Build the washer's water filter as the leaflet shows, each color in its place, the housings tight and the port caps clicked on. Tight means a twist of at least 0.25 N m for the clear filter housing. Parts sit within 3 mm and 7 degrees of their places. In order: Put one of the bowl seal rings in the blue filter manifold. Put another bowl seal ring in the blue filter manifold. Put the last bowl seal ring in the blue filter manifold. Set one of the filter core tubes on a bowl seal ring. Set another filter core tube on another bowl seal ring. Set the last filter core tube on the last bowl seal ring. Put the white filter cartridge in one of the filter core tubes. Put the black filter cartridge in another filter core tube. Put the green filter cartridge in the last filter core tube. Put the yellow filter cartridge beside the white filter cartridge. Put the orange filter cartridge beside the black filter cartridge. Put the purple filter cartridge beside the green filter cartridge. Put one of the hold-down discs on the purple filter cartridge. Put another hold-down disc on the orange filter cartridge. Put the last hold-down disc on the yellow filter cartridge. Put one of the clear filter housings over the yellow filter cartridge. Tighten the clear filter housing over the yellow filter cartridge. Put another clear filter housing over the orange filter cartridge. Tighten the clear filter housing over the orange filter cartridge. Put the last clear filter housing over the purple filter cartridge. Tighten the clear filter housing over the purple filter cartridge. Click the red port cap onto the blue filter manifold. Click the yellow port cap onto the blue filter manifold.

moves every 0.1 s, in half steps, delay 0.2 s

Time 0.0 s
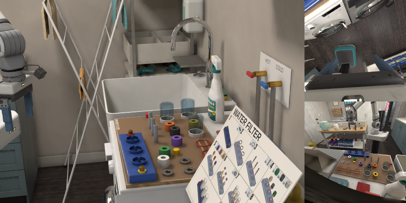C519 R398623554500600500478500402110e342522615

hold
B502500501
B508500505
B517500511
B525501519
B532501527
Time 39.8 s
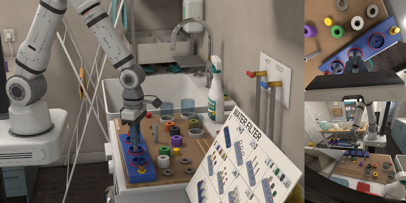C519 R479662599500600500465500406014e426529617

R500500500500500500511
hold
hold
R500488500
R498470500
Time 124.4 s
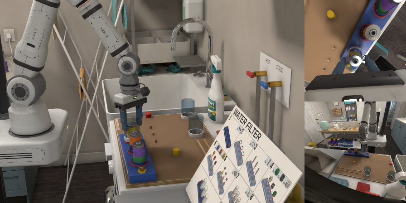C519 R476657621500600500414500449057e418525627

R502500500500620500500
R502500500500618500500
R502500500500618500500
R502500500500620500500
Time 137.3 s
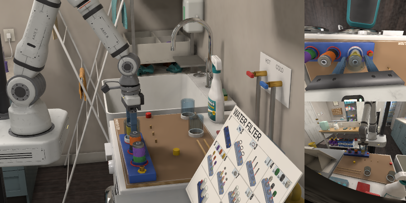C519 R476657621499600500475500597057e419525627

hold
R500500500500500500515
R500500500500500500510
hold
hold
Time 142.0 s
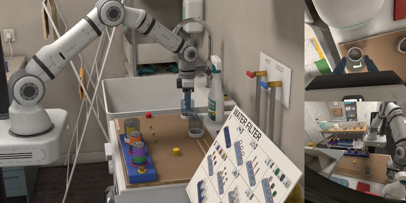C519 R530666695500600500500500400057e457559663

R473410452500460500500
R457396420500438500500
R445398397500422500500
R439408388500414502500
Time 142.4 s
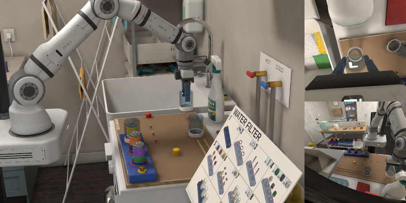C519 R527650688501600500521500402057e448546655

R437422387498414502500
R437452387498414502500
R438480385498412502500
R439496386498412500500
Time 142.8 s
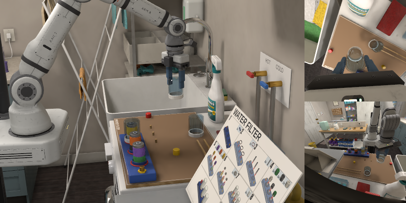C519 R514631663501600501575500434057e431531642

R439500386500414500500
R438500385500414500500
R438500383498414502500
R440500384498412502500
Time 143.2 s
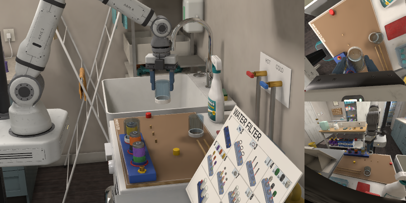C519 R501630639500600501600500493057e418525632

R441504386498412500500
R443518388498414500500
R444534395498420500500
R457540420498438500500
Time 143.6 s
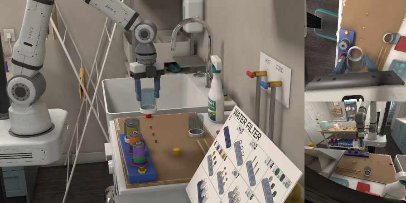C519 R488631614500600501584499555057e409522626

R472534447498458502500
R487524475498478502500
R496516491500492500500
hold
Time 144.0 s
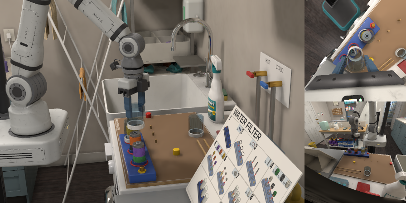C519 R480638599500600500555500584057e410523622

hold
hold
R502526500
R504554501
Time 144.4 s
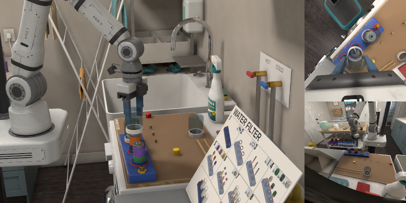C519 R480640599500600500553500585057e410523622

R504566501
R500560500
R498542502
R500522500
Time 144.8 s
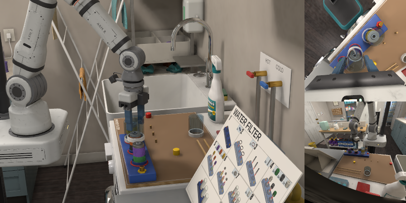C519 R480651599500600500553500585057e419526619

R500510500
R498506500
R498506500
hold
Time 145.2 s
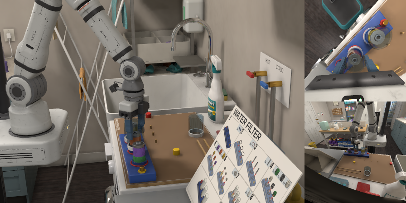C519 R480656599500600500553500585057e421527618

R502502500
hold
hold
R502502500500550500500
R502502500500600500500
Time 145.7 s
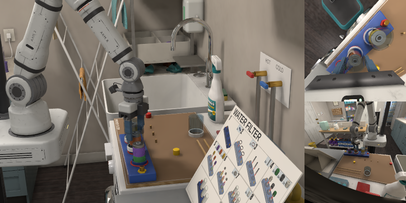C519 R480656599500600500553500585057e422527618

R502502500500618500500
R502502500500618500500
R502502500500620500500
R502502500500620500500
